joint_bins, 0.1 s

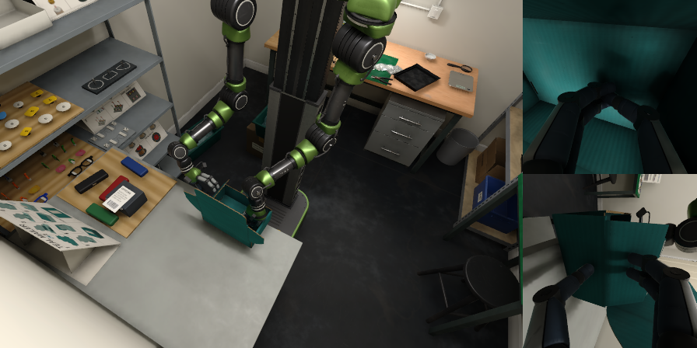R joints 18 -5 80 33 -79 -115, 416 -133 891, 8 94 -32, -11 33 94, 46, tips 0 -32 145, 12 33 146, -12 31 146. L joints -27 -1 79 -25 -81 -58, 441 59 817, 16 -29 -94, 7 96 -28, 0, tips 0 -4 141, 12 0 142, -12 0 145. Torso joints 787. Base. Camera 959 331 1979, -55 -24 -80, -48 88 6

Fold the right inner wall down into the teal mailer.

119 125 137 114 130 141 57 128 130 128 128 127 128 128 126 128 128 128 128 128 128 128 0 128 128 128 128 128 128 128 128 128 128 128 128 128
